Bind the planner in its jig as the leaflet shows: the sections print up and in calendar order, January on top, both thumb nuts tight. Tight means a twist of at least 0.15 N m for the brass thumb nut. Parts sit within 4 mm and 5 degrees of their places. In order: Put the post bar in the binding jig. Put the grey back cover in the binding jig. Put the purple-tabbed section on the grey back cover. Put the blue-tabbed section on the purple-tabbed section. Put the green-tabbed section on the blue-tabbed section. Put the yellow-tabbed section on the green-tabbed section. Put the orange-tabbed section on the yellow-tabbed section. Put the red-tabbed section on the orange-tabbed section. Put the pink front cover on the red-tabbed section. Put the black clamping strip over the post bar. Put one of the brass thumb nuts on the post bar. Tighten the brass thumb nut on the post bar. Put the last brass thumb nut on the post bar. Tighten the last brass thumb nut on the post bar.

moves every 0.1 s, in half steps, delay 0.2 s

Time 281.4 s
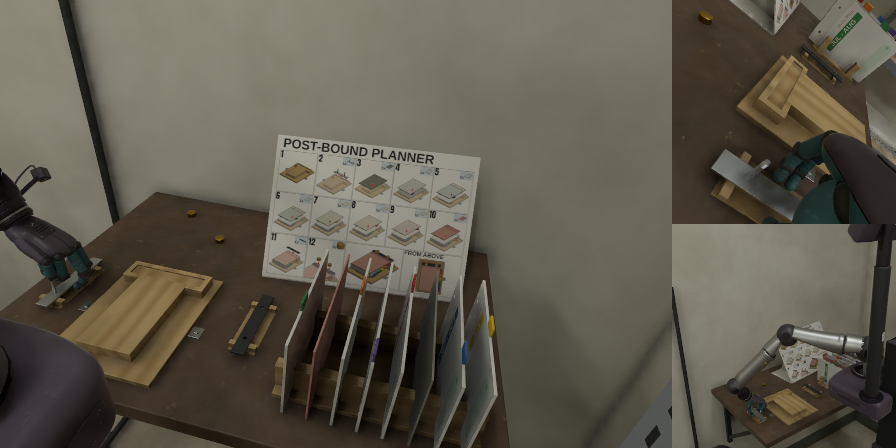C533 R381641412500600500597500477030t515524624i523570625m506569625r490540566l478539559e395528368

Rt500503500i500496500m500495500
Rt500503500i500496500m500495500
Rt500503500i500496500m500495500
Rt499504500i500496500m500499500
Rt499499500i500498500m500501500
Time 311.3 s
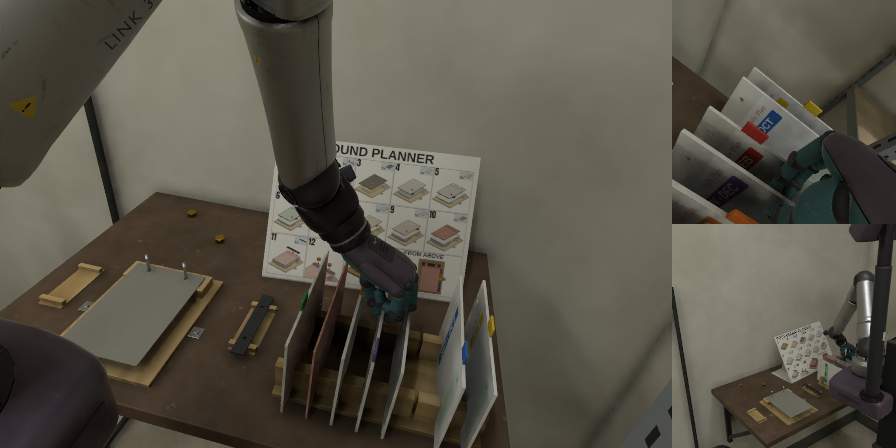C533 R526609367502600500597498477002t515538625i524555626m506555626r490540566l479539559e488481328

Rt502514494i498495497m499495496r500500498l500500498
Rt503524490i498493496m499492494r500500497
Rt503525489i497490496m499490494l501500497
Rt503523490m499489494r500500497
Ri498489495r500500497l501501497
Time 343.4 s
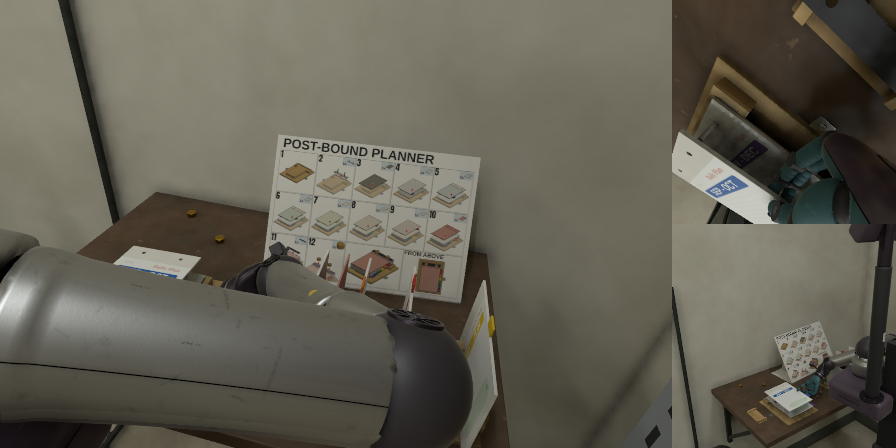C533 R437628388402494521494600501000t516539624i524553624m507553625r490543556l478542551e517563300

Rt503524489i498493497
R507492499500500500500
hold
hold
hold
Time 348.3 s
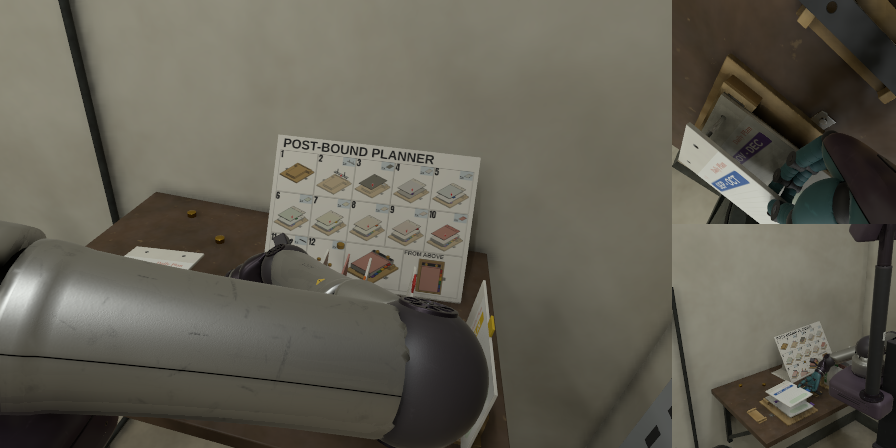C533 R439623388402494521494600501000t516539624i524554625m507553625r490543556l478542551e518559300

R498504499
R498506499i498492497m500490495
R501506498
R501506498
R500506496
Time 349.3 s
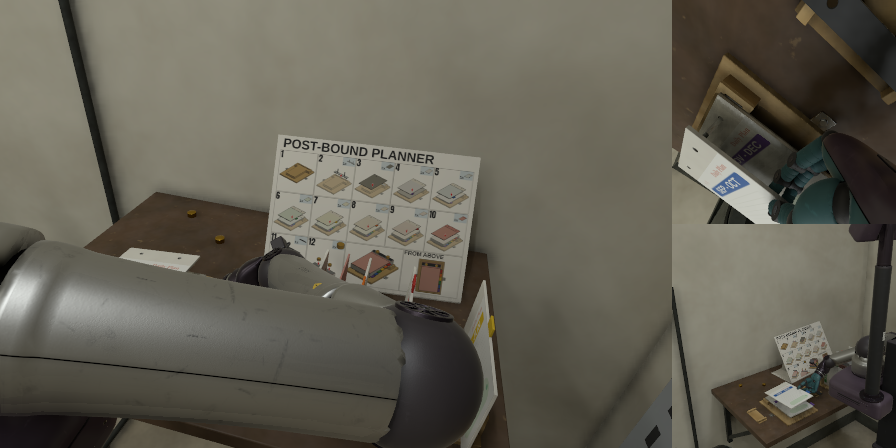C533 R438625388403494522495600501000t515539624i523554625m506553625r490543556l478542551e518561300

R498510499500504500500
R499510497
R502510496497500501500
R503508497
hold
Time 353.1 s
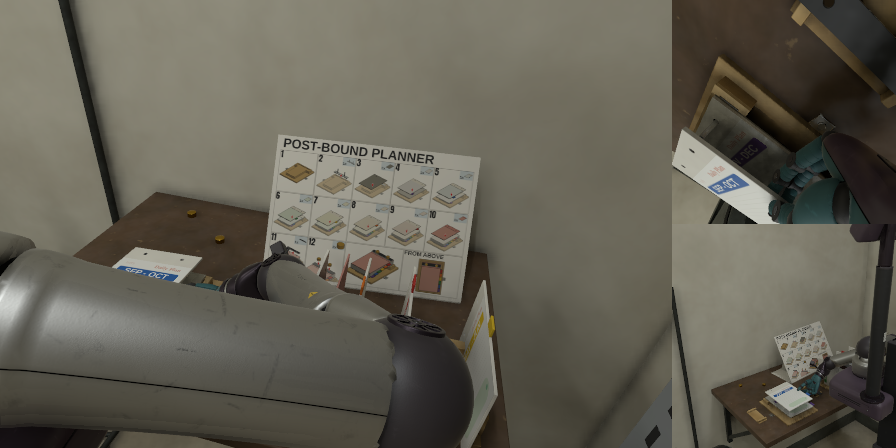C533 R438627388403494523495600502000t515539624i524553625m506553625r490543556l478542551e517563299

hold
hold
R505508498i497492497
R507508499497500501500
hold
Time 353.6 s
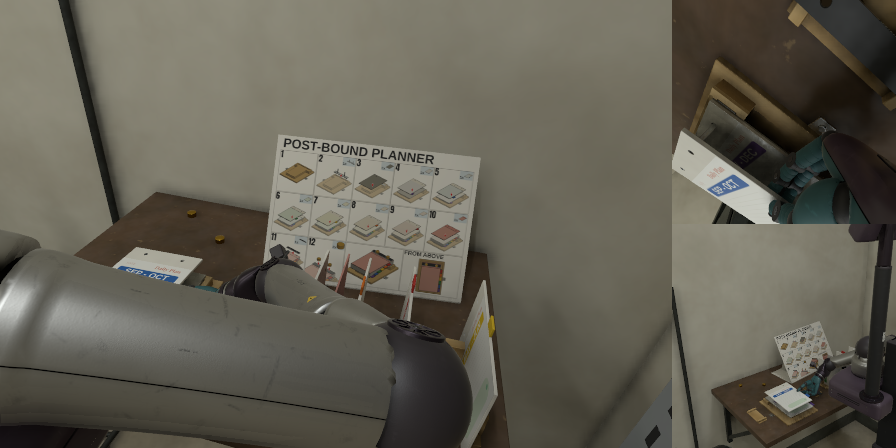C533 R437628388403494523494600502000t515539624i524553625m506553625r490543556l478542551e517564298

hold
R509496500e505484504
R511484500496500498500e507472508
R515468505492496490500
R523454508488494483500
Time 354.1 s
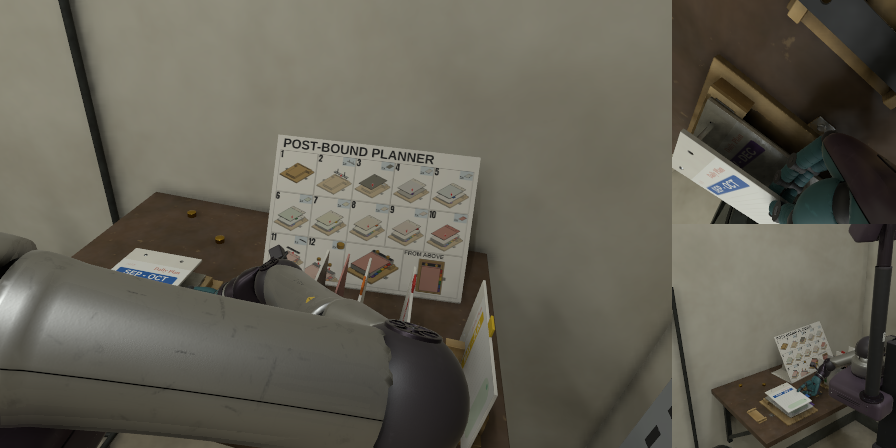C533 R437628387403494523494600501000t514539624i523553625m506553625r490543556l478542551e517563299

R516460507488492483500
hold
hold
R499496497
hold
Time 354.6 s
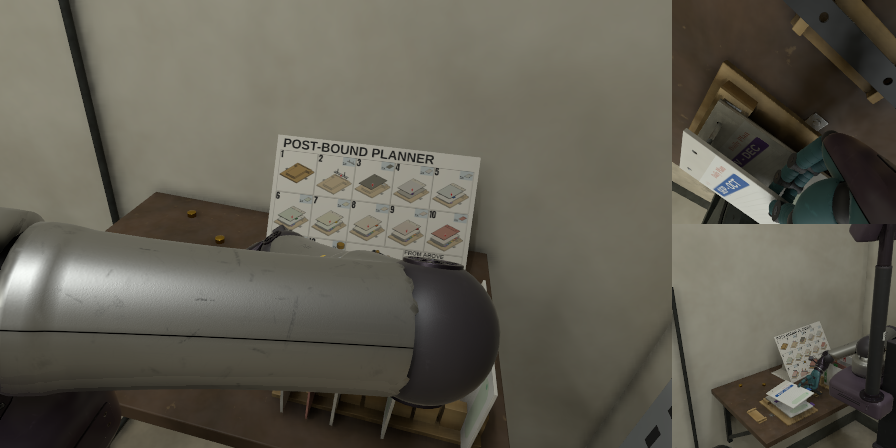C533 R440622389402503519502600495000t515539624i523554625m506553625r490543556l478542551e519551305

Rt502523490i498490496
hold
hold
hold
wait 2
R497504497504502502500
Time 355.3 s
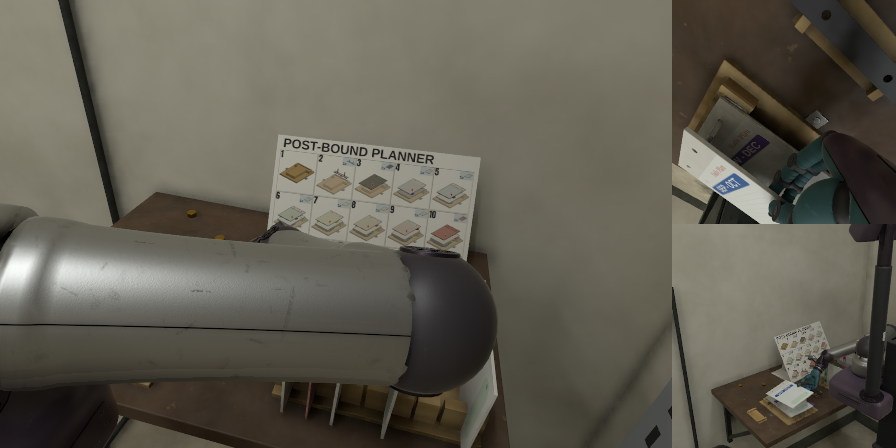C533 R440622388402504519503600495000t515539624i523554625m506553625r490543556l478542551e519551305

R495508498505506502500
R491512496505508502500
R491512496505508502500
hold
hold
hold
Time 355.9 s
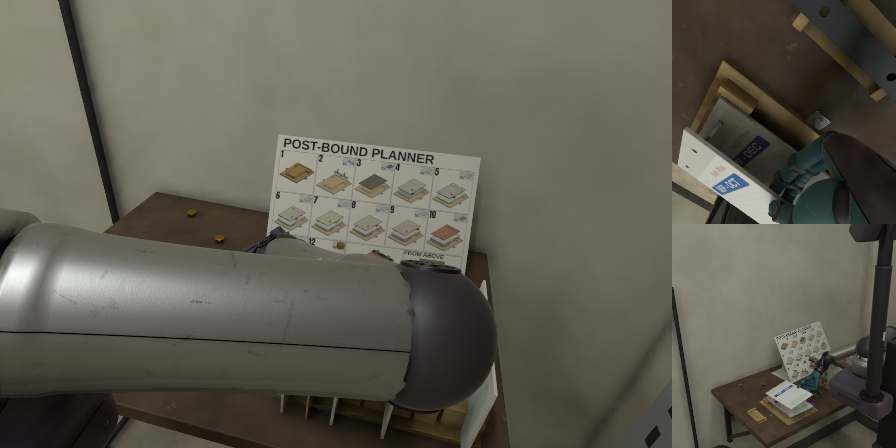C533 R439624388403502523501600497000t515539624i523554625m506553625r490543556l478542551e519554302

hold
R497504497502500501500
R496506498
R496508498
R498508499
R500508500502498501500
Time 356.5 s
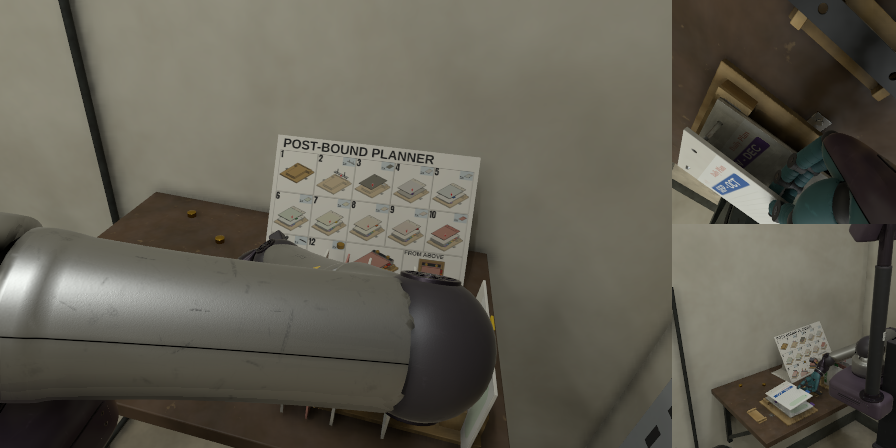C533 R438625388403501524501600498000t515539624i523554625m506553625r490543556l478542551e519555302

R502506501502496501500
R497506497500500500500
R494504495500504500500
R495504496500502500500
R503504499500498500500
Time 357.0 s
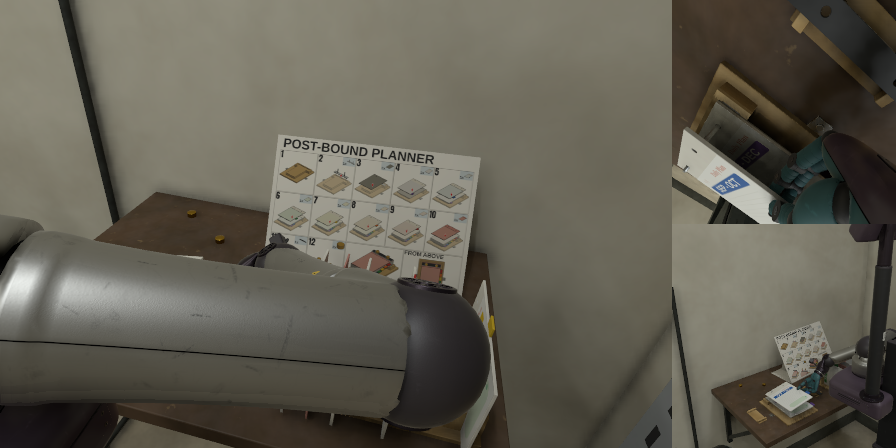C533 R438626388403501523501600499000t515539624i523554625m506553625r490543556l478542551e519557302

R502506501
R500506500500500500500
hold
R497502497
hold
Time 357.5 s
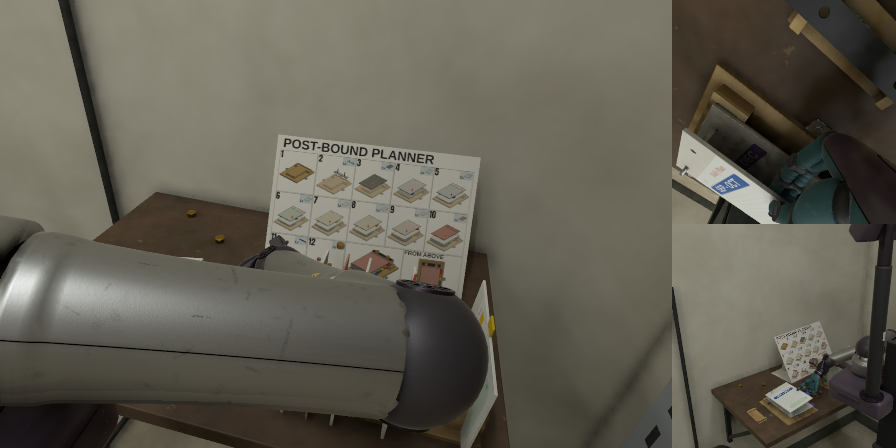C533 R438628388403501523501600499000t515539624i523554625m506553625r490543556l478542551e519557302

hold
hold
R498500499499500488500
R496504498496500476500
R496506498492500465500
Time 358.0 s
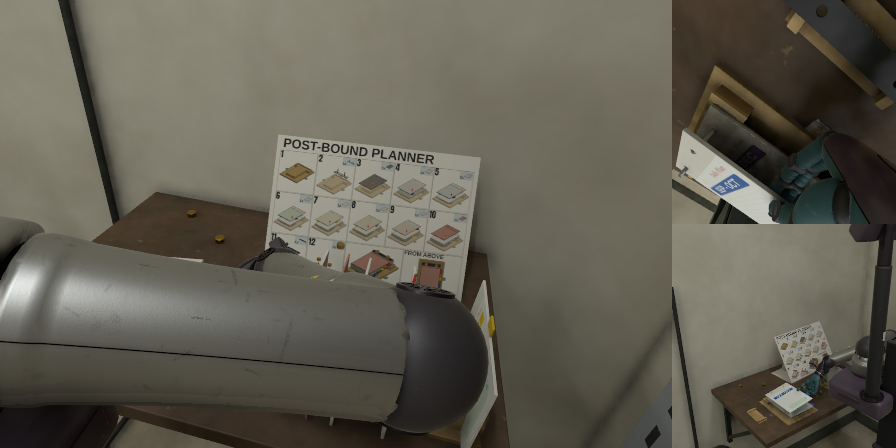C533 R438628388403502524502600499000t515539624i523554625m506553625r490543556l478542551e519557302

R496508498491500463500
R496508498490500460500
R496508500490500458500e474376596
R496506500489500456500e452364615
R494502499488500453500
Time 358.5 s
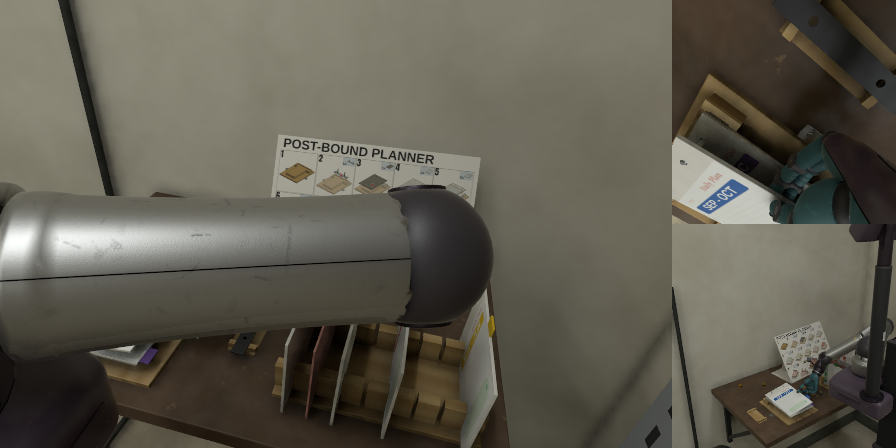C533 R438631388406527522526596492000t514540624i523553625m506554625r490543556l478542551e518538316

R494502499489500451500
R493500501491500452500
R496498500494500464500
R498496499497500479500t502516493i499492496m500490495
R502496496t501505499i500497499m500496499
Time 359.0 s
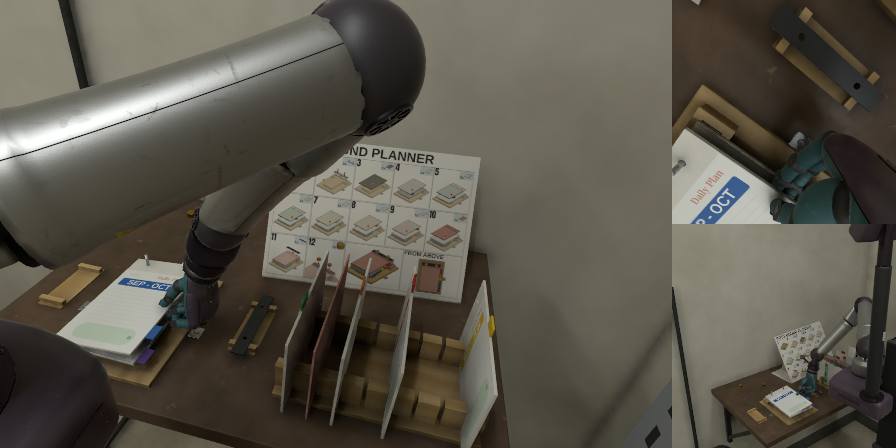C533 R438632388419555519553583486000t514541623i523555626m506555626r490543556l478542551e502512339

R508494493t500498501i499500500m500501500
R519494482t500496500i499502500m499502499
R530494472t500495500i499503500m499504499
R540492465i500503499
R548486462499500497500t500498500
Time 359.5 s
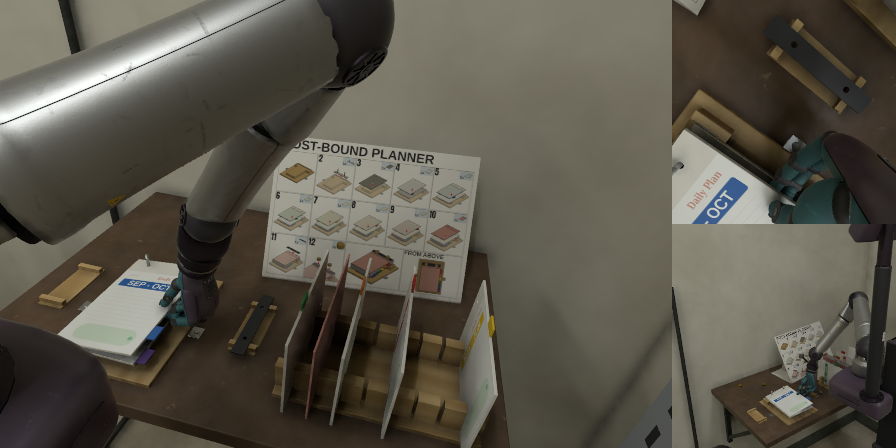C533 R440632386421558519556581485005t515537624i523558626m506558626r490543556l478542551e501509339

R554458468496500485500m500501500r500499502l500499501
R557426471494498471500t500499500r500500504l500500503
R555398481492498459500m501500499r500499505l500499503
R550386487490498454500t500498501r500497505l501498506
R551380495488500453500r500497504
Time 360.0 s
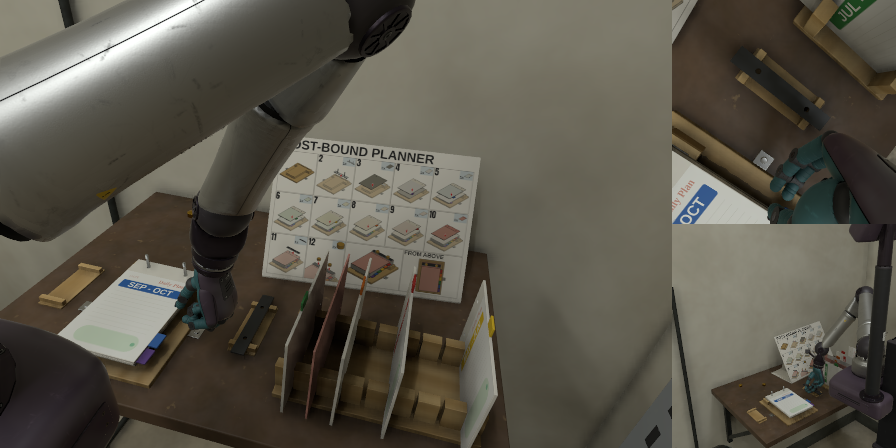C533 R451623380428568517566574484010t515535624i523560625m506560626r490543560l478541553e499496331

R555380499488500453500r500498503l500500503e409384468
R564382500488500453500r500500502l500500502
R571388499490500454500i501500500r500500502
R580404497490500454500
R589422492490500454500r500500502l501500501
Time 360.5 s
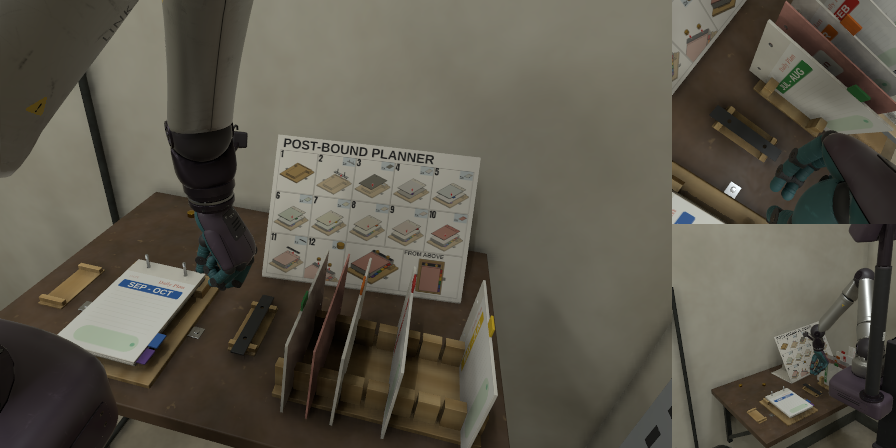C533 R463601380453588511585548479011t515534625i523560625m506560625r490540564l478539559e482474325

R601446486488498453500
R610464480489498451500
R619482475489500451500
R618498472489500451500
R601522476491500461500
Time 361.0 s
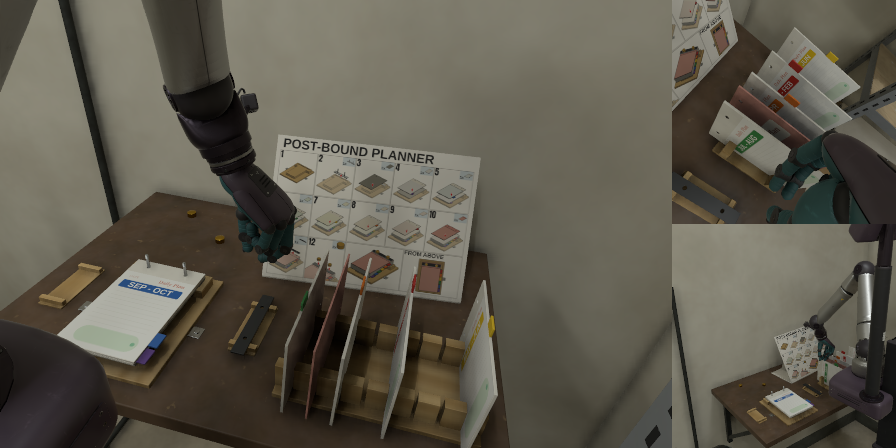C533 R486591376486599503596515477011t515534625i524560625m506560625r490540566l479539560e474467323

R574544481494500471500
R545542488497500483500
R521528492
R507512494500500496500
hold
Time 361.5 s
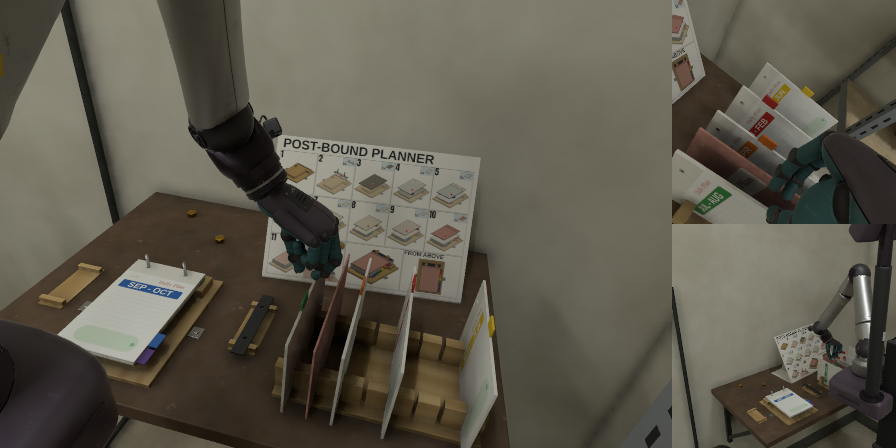C533 R499597374501600499597499477011t515534625i524560625m506560625r490540566l479539560e475472329

hold
R501500498
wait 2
R501498498
R501498498
hold
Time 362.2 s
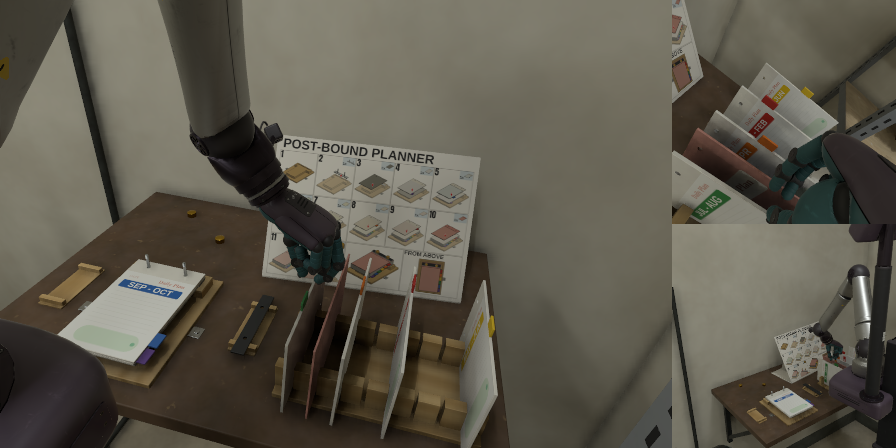C533 R499597373502600499597498477011t515534625i524560625m506560625r490540566l479539560e476472330

R501498498
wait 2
R499530497
R497560497
R497568497
R496556498
R496532498
R497518497
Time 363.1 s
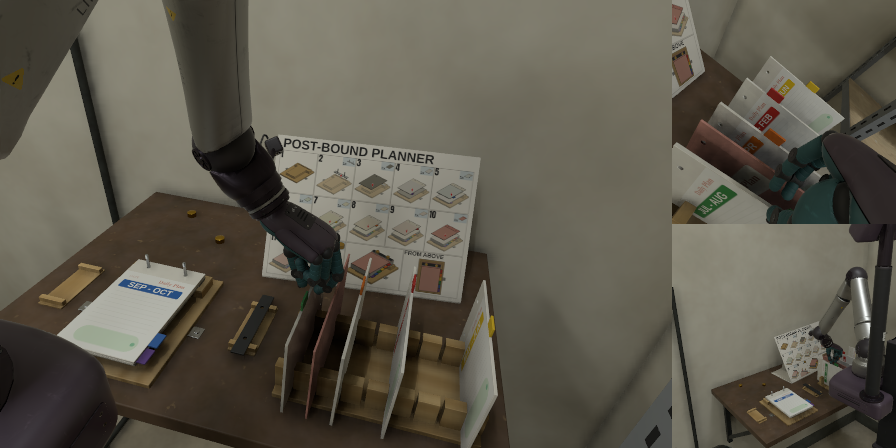C533 R499606374502600499597498477011t515534625i524560625m506560625r490540566l479539560e478478335

R499508497
hold
hold
Rt500506500i500495500m500495500
hold
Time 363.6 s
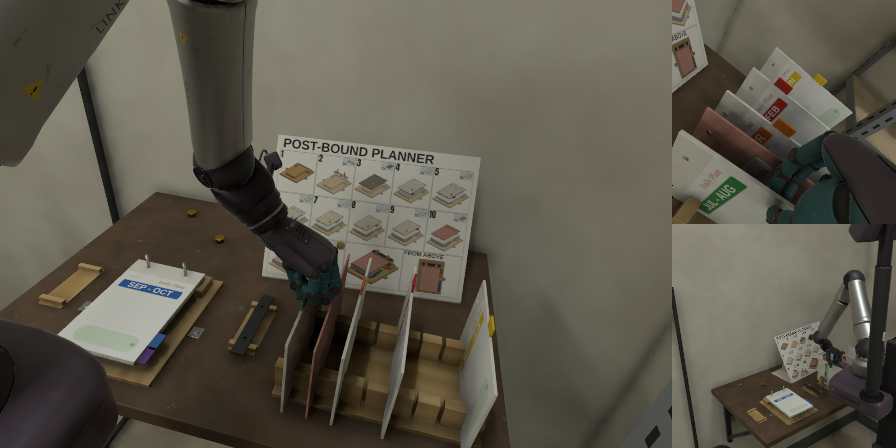C533 R499608373502600499597498477011t515534625i524560625m506560625r490540566l479539560e479479337

Rm500495500
Ri499495500m500495500
Rt500500499i500495500m500495500
Rt501504499i500499500m500499500
Rt502514496i499497498m499497498r500501498l500500499
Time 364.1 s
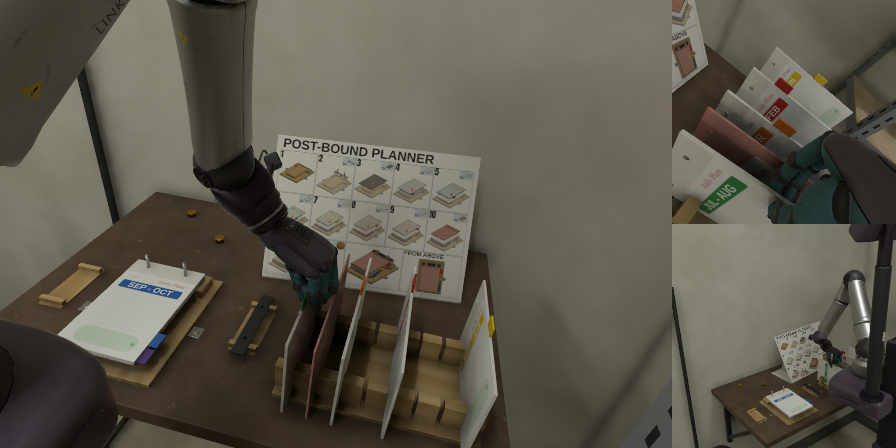C533 R499608373502600499597498477002t514537625i524554626m507554626r490540566l479539560e479479337

Rt503523492i498494497m499494496r500500497l500500497
Rt503527489i497490495m499489494
Rt503525489r500500497
Ri497489495m499488493r500500497l501501498
R501494498l501501498
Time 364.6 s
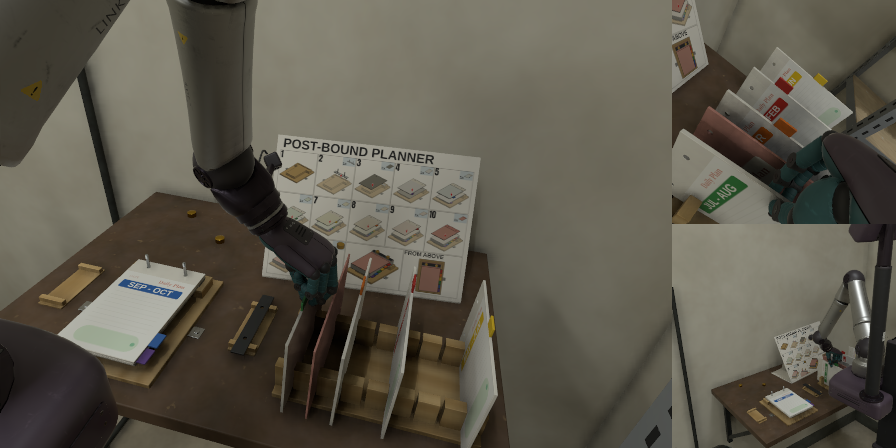C533 R499608373502600499597498477000t515540624i523554625m507554625r490540563l479539557e479479337

R503466499r500500497l501501498
R503432497l500500498
R502392496
R497372497r500501497l500500498
R482386501503500512500
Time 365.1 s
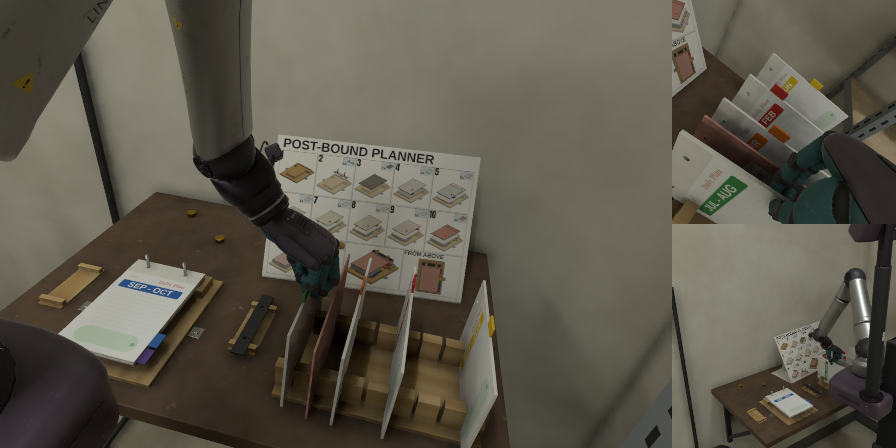C533 R499601373502600499597498477000t515540624i523554625m507554625r490540560l479540554e476474332

R469416506505500527500
R451454511508500541500t502524490r500501499l500501498
R441478513509500548500e515486448
R434494514510500551500
R432500515512502551500r499501499
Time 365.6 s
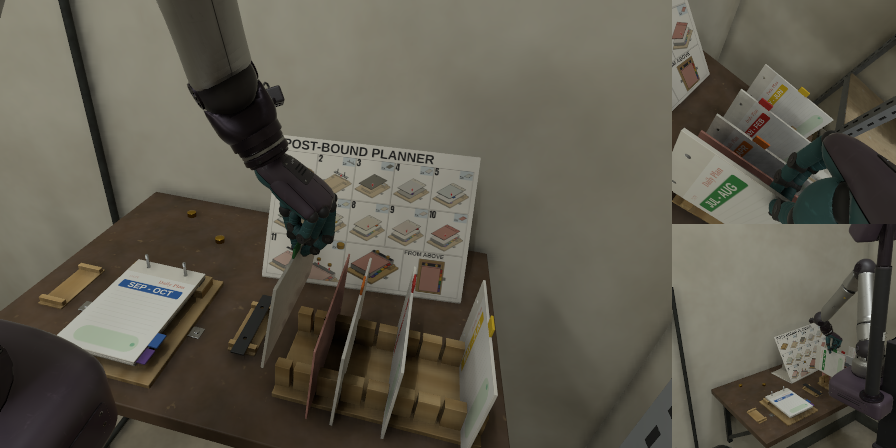C533 R492585375486599503596515477000t515540624i523554625m507554625r490541557l478541551e471464318

R432504515511502553500
R432508515511502553500
R432512515511500553500
R432516513513500554500
R434520514513502554500
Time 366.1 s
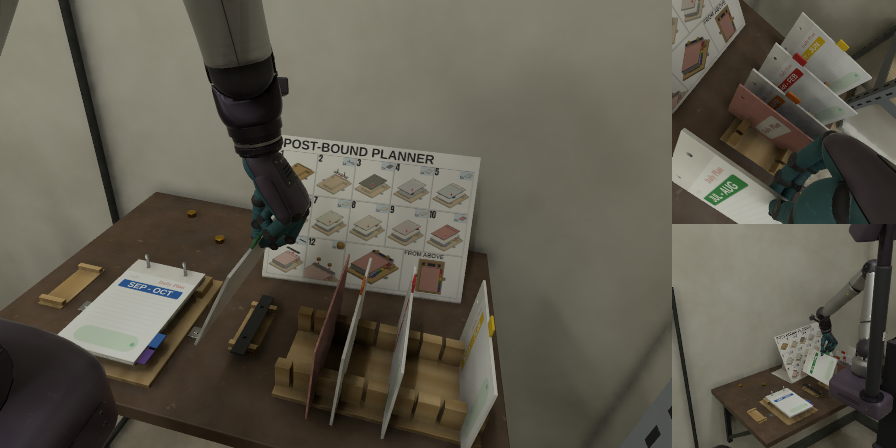C533 R478586378453588510585548478000t515540625i523554625m507553625r490542556l478542551e479467312

R435522512511502553500
R437528513511502553500e598580478
R437530513511502553500e606600475
R437536513511502553500e616624472
R438538511511502553500e606634474
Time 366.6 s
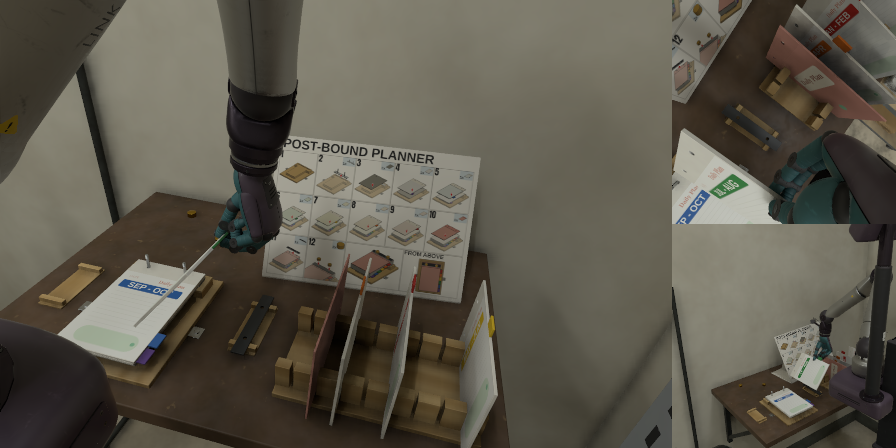C533 R464590382426565516563576482000t515540625i523554625m507553625r490542556l478542551e495479308

R438544511511502553500e599646475
R438548511511502553500e590662475
R438550511514502552500e577670476
R438552511514502552500t502525489i499490496r500501500e562676480
R440554510512502551500e548688471
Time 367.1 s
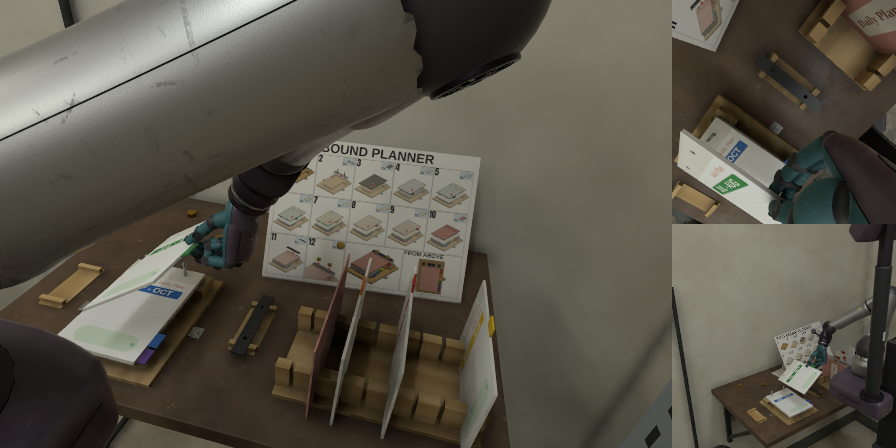C533 R452598385408534521532594488000t515540625i523554625m507553625r490542556l478542551e515507304

R445558510512502551500e532694473
R450564508510502546500
R457568507509502539500i497492497
R467578505
R477580503
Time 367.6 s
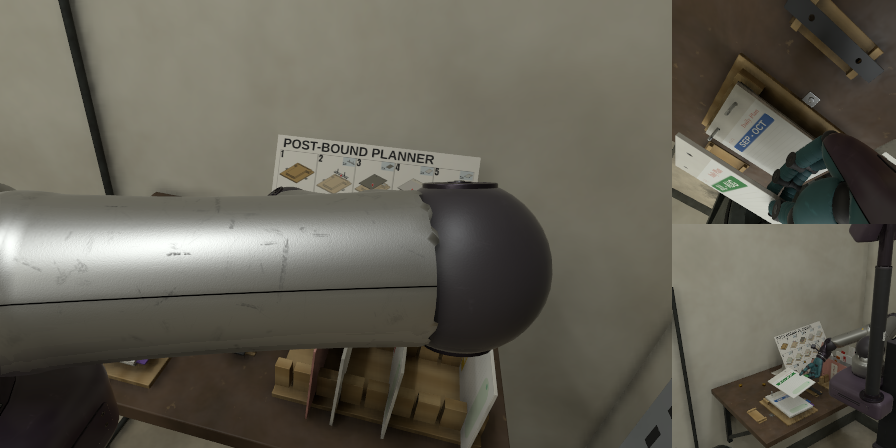C533 R441609388403499523498600495000t515540625i524553625m507553625r490543556l478542551e521542300

R485562500500500504500
R492536499
R496514498
hold
hold
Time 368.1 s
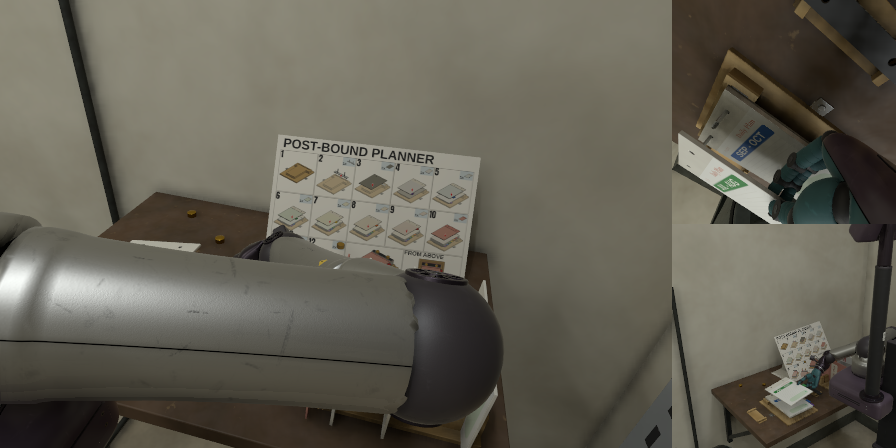C533 R439619388403495523494600496000t515540625i523554625m507553625r490543556l478542551e519554301

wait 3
R496498498
hold
hold
R495510498502502501500
R495522498504502502500
R497526497
R499522497
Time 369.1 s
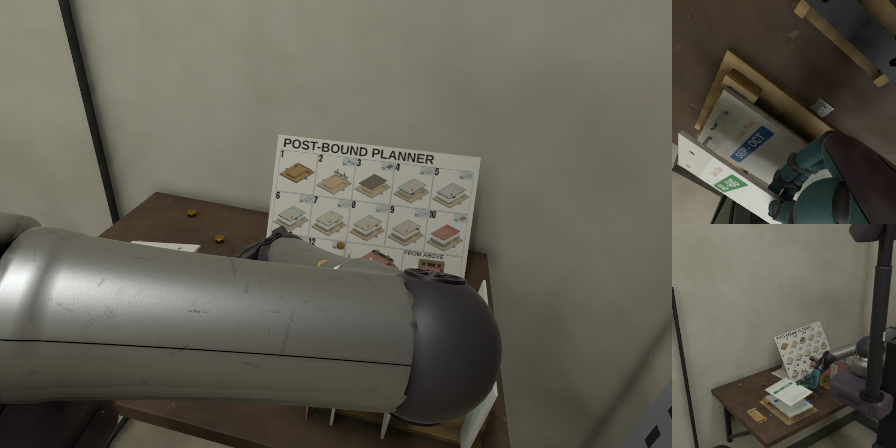C533 R438620388403495524494600496000t515540625i523554625m507553625r490543556l478542551e519555301

R501514498
R501510498
R501506498
R501506498
hold
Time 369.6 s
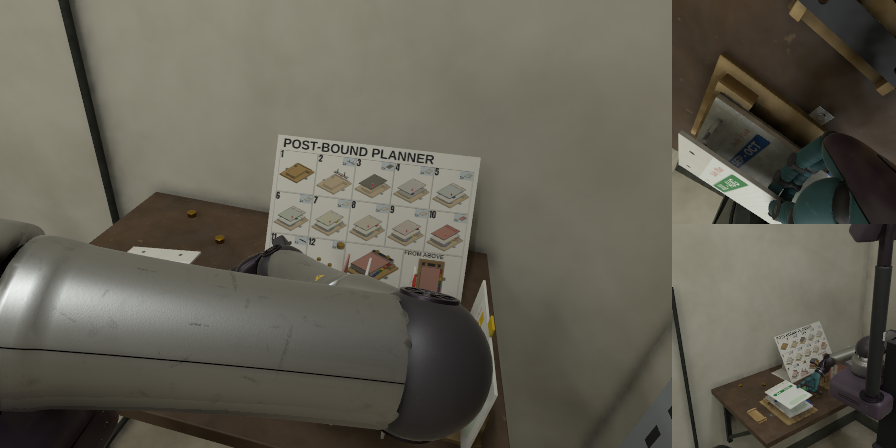C533 R438623388403494524494600497000t515540625i523554625m507553625r490543556l478542551e519558300

R497504497
R497506497
R496508498
R501508503500498500500
R503506503500496500500
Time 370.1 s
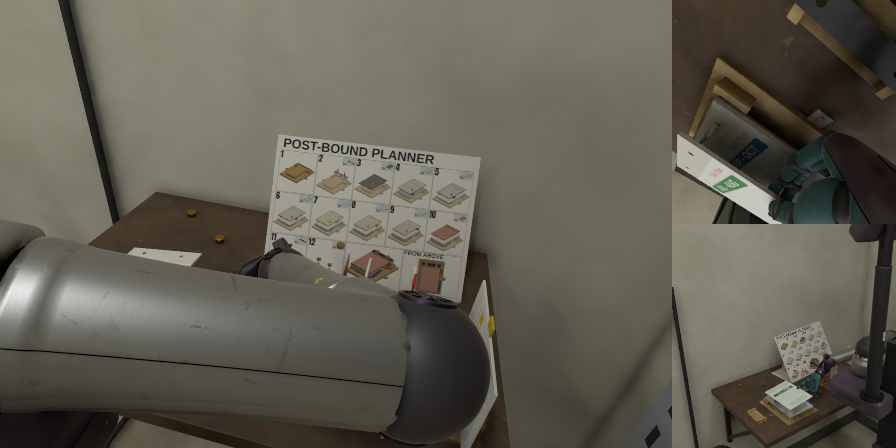C533 R438625388403494524494600497000t515540625i523554625m507553625r490543556l478542551e518559300

R498506499500502500500
R492506494500506500500
R494508495500504500500
R502508501500496500500
R504508502500496500500
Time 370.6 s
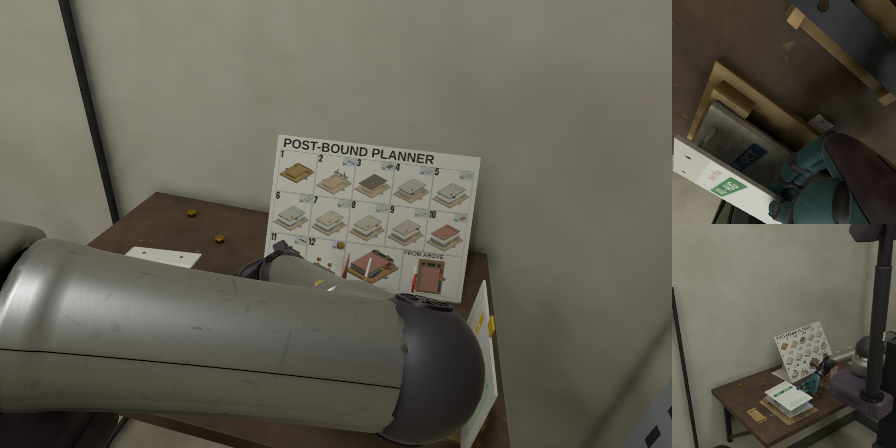C533 R438626388403494525494600497000t514540625i523553625m507554625r490543556l478542551e518560300

R500506500500500500500
R495504496
hold
hold
hold
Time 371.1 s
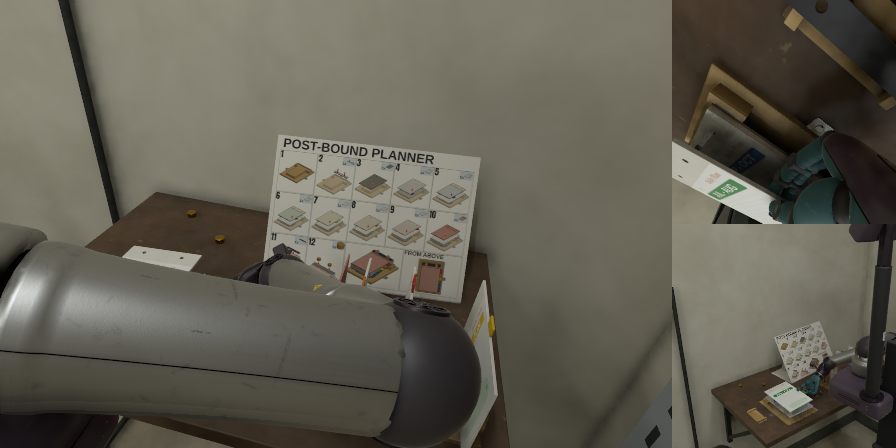C533 R438628388403494524494600497000t514540625i523553625m507554625r490543556l478542551e518561301

hold
hold
R499486497e503484503
R499474497
R499474497
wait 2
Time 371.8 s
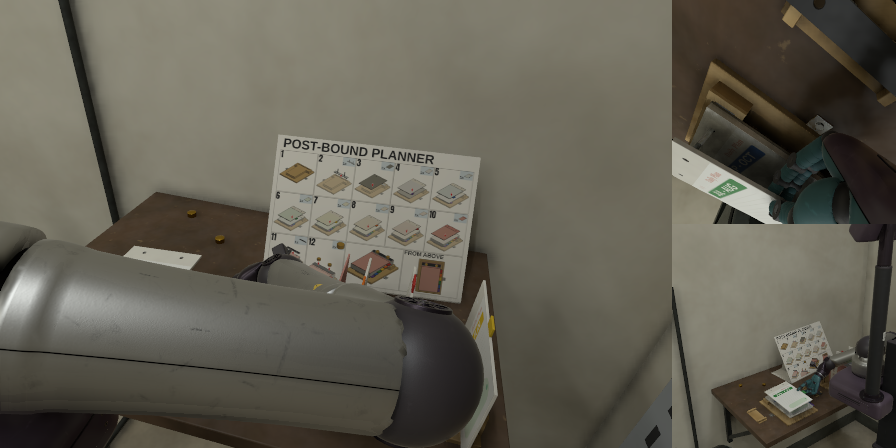C533 R438626388403495525494600497000t514540625i523553625m507554625r490543556l478542551e518558301

hold
hold
R498494499
R498492499
R499492497
R499496497499500502500
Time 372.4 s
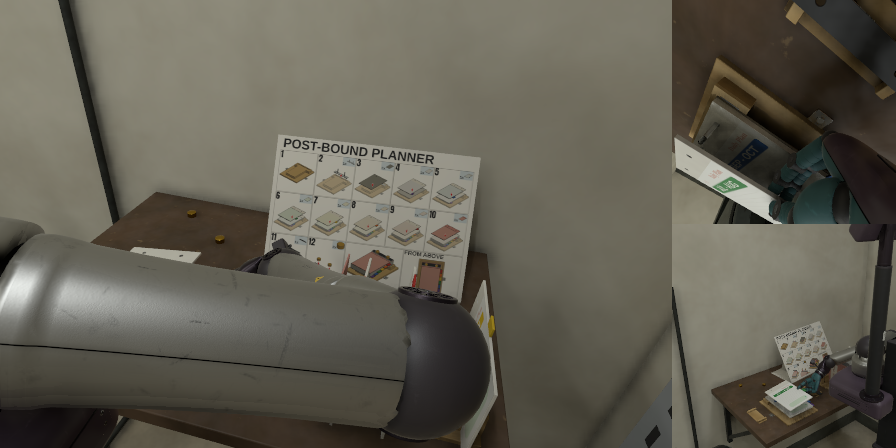C533 R438624388403495525494600497000t514540625i523553625m507554625r490543556l478542551e519557301

R502498496
hold
R502502496
R501504498
R502506496
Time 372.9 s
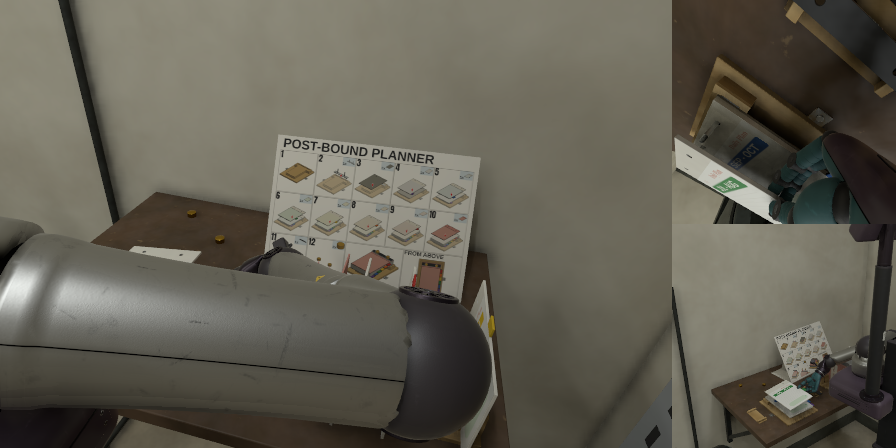C533 R438624388403494525493600497000t514540625i523553625m507554625r490543556l478542551e519557301

hold
R499504497
R497504501
R496506500i499493497m498487494
R496508500
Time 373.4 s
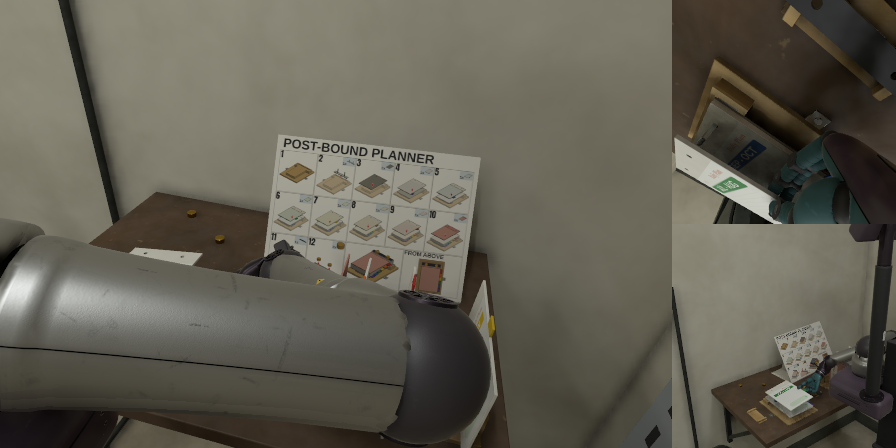C533 R439625388403494525493600497000t514540625i523553625m507554625r490543556l478542551e518558300

R494508495500504500500
R494508495
R498506499500500500500
R505506504500494500500
R502506501500498500500
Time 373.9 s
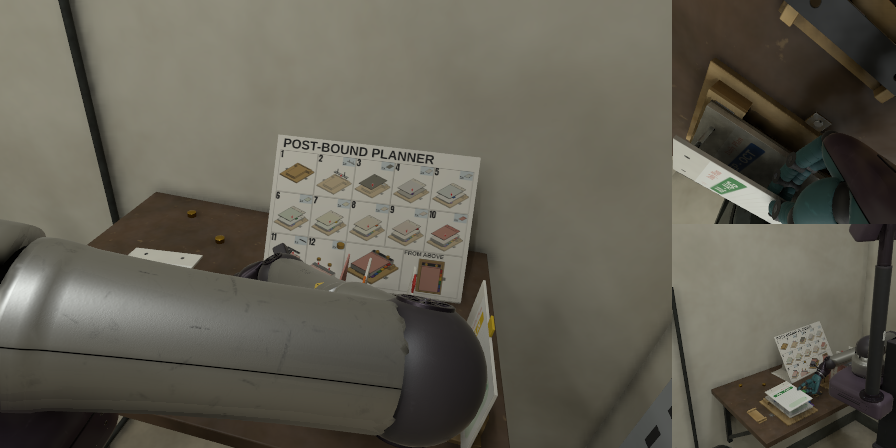C533 R438627388404494526493600497000t515540625i524553625m508554625r490543556l478542551e518559300

R495506496500504500500
R492506494500504500500
R497506497500500500500
Rt503526489i498494498m497486493
R502502501
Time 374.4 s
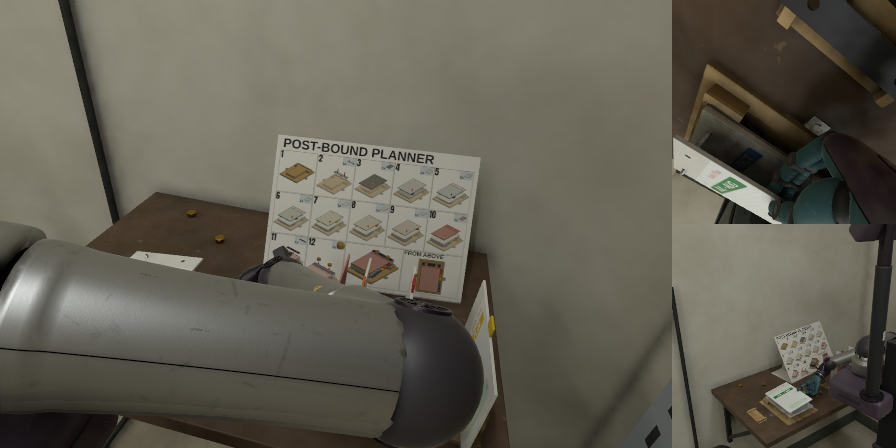C533 R438628388404494526493600497000t515540625i524553625m508554625r490543556l478542551e518560301

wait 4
R498500499
R497500501
hold
hold
R498500499496500485500
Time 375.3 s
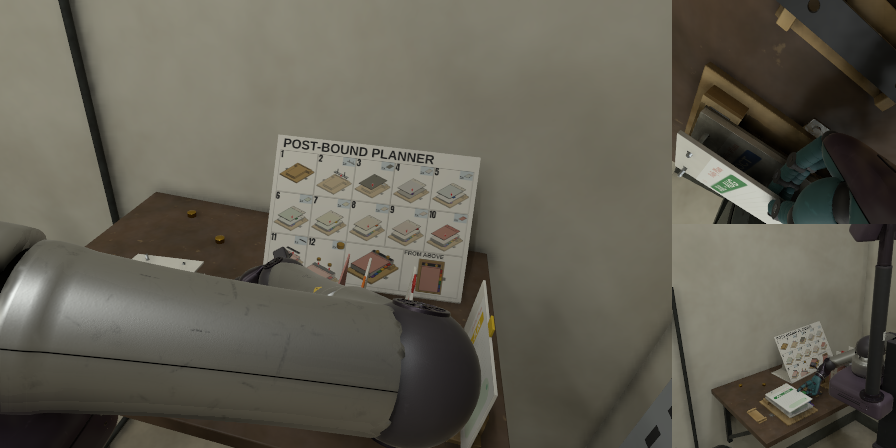C533 R438629388403494525493600496000t515540625i524554625m509553625r490543556l478542551e518561301

R498500499494500471500
R497500501490500458500
R496500500490500454500
R496498500489500451500
R494498499489500451500e464352613
R493500501489500451500i499493497m496485491
